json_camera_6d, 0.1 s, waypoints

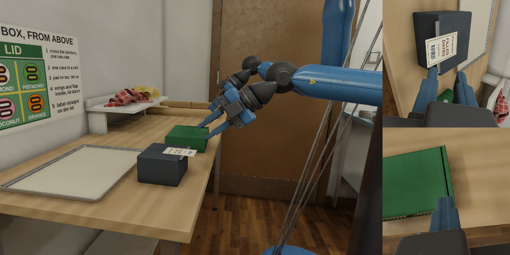R 85 -81 994, -66 70 28, 15 -24 96, 0. L 40 7 640, -77 55 33, -55 -83 10, 24. Base. Camera 1100, 3 -97 -24
{"right": {"position": [0.085, -0.081, 0.994], "rotation": [-0.740, -0.671, -0.049, 0.151, -0.238, 0.959], "gripper": 0.000}, "left": {"position": [0.040, 0.007, 0.640], "rotation": [-0.327, 0.103, -0.940, -0.555, -0.826, 0.103], "gripper": 0.024}, "base": [0.000, 0.000, 0.000]}

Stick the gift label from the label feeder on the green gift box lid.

{"right": {"position": [0.086, -0.081, 0.993], "rotation": [-0.740, -0.671, -0.049, 0.152, -0.238, 0.959], "gripper": 0.004}, "left": {"position": [0.050, 0.019, 0.633], "rotation": [-0.254, 0.175, -0.951, -0.502, -0.864, -0.024], "gripper": 0.024}, "base": [0.000, 0.000, 0.000]}
